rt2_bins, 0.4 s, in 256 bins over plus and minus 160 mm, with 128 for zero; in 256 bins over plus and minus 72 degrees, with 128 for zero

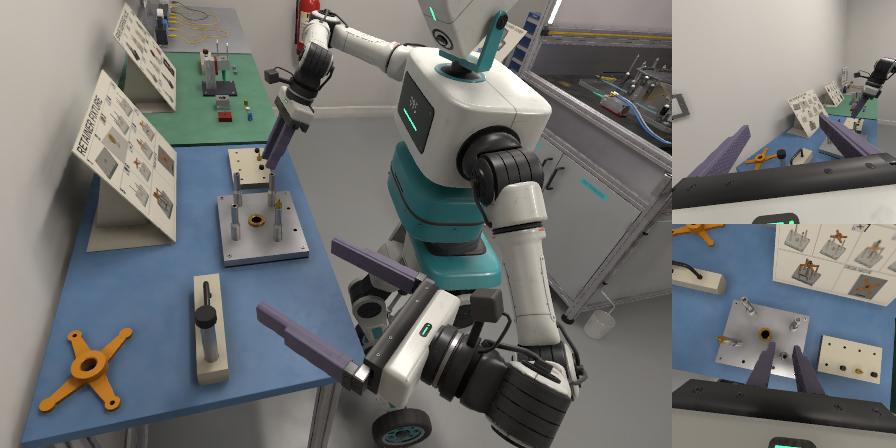R 439 -111 174, 38 9 -92, 23 -97 0, 32. L 396 435 344, 73 -68 -7, -68 -73 2, 128. Base. Camera 446 761 709, -17 -75 -64, -99 13 11

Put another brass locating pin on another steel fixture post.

0 137 55 101 127 127 111 190 128 128 128 128 128 128 0 128 128 128
